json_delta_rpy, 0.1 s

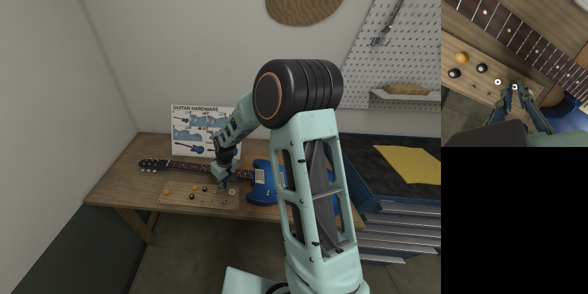R 417 253 42, 0 0 -100, 81 -58 0, 14. Base. Head 15 42. Camera 1 157 687, 72 19 -67, 26 -97 0

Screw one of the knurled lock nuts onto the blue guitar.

{"arm": {"position": {"x": 0.3, "y": 0.0, "z": 10.5}, "grip": 0.07}}
